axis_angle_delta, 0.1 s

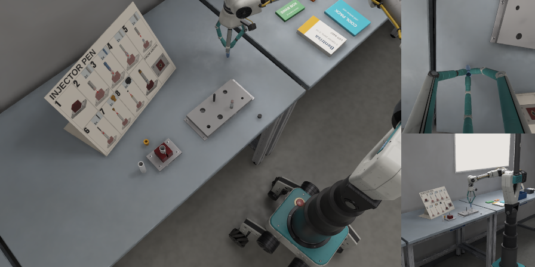R 647 -170 65, 0 0 -100, 46 89 0, 9, tips 0 -9 198, 10 6 199, -10 6 199. Base. Camera 160 532 1208, 27 -30 -92, -75 -67 0

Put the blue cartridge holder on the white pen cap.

position: -0.2 0.8 2.4; gripper: 0.6; thumb: 0.0 1.4 -0.5; index: -2.0 -1.2 -0.9; middle: 2.1 -1.2 -0.9
